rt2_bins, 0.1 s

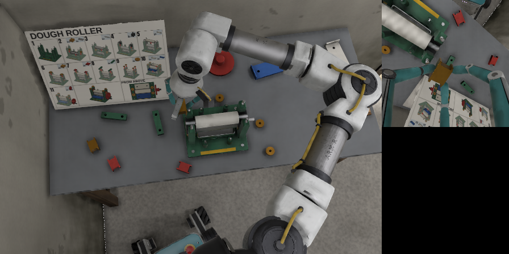R 465 -210 214, 5 17 -98, 27 95 18, 32, tips 0 -28 201, 17 9 200, -18 9 199. Base. Camera 108 -70 1179, 28 -14 -95, -46 -89 0

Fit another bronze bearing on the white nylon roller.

0 118 109 136 129 129 127 229 128 128 128 128 128 128 128 128 128 128 128 128
